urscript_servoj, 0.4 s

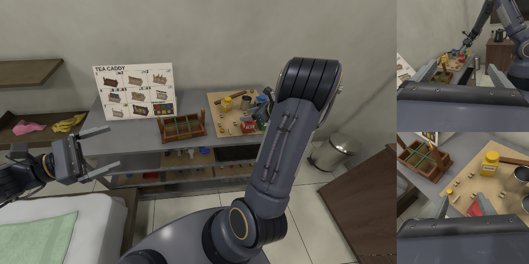R joints 9 26 -53 99 69 63 56, 457 -462 150, 66 33 -67, 44 -90 0, 62. L joints -2 7 -18 121 68 83 38, 364 95 329, 11 -99 -7, -98 -9 -20, 110. Torso joints 522. Base. Camera 42 -31 691, 58 -25 -77, -39 -92 0
servoj([0.1644, 0.4496, -0.9219, 1.7321, 1.1972, 1.0994, 0.9849]) # right
rq_move(112) # right
servoj([-0.0376, 0.1234, -0.3057, 2.1098, 1.1814, 1.4500, 0.6591]) # left
rq_move(0) # left
set_torso([0.522])
set_base([0.000, 0.000, 0.0000])

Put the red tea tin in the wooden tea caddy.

servoj([0.2383, 0.3902, -0.9187, 1.9313, 1.5800, 0.9428, 0.8263]) # right
servoj([-0.0374, 0.1247, -0.3057, 2.1095, 1.1819, 1.4495, 0.6583]) # left
set_base([0.000, 0.000, -0.0001])
